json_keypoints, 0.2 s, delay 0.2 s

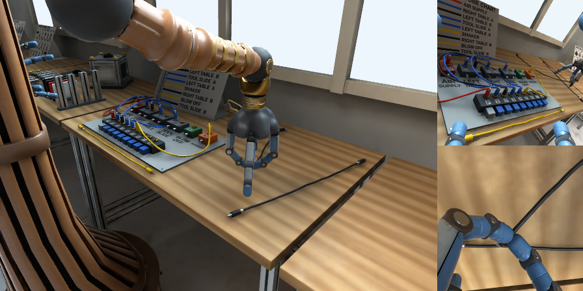R 363 -534 73, 0 0 -100, 59 -81 0, 0, tips 0 -9 166, 122 0 175, 0 9 166, -121 0 175. L 122 296 245, 84 -55 2, -19 -26 95, 195, tips 0 110 179, 110 0 179, 0 -109 179, -109 0 179. Camera -220 -1006 505, 63 64 -44, 72 -70 0
{"right": {"points": [363.0, -533.9, 192.8, 357.3, -526.0, 72.8, 369.1, -542.2, 72.8], "thumb": [0.0, -8.7, 165.7], "index": [121.5, -0.1, 174.5], "middle": [0.2, 8.9, 166.0], "ring": [-121.3, 0.0, 174.5]}, "left": {"points": [21.3, 361.4, 242.9, 101.4, 267.4, 346.7, 142.3, 324.2, 143.0], "thumb": [0.0, 109.8, 178.6], "index": [110.1, 0.0, 178.6], "middle": [0.0, -109.4, 179.4], "ring": [-109.3, 0.0, 179.3]}}

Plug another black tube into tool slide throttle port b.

{"right": {"points": [364.3, -534.1, 197.5, 358.4, -526.0, 77.5, 370.3, -542.3, 77.5], "thumb": [0.0, -2.1, 160.5], "index": [121.1, -0.1, 174.8], "middle": [0.2, -0.7, 159.6], "ring": [-121.3, 0.0, 174.6]}, "left": {"points": [21.5, 361.2, 242.8, 101.6, 267.4, 346.6, 142.2, 323.9, 142.7], "thumb": [0.0, 110.3, 178.7], "index": [110.2, 0.0, 178.5], "middle": [0.0, -109.8, 179.2], "ring": [-109.9, 0.0, 179.5]}}
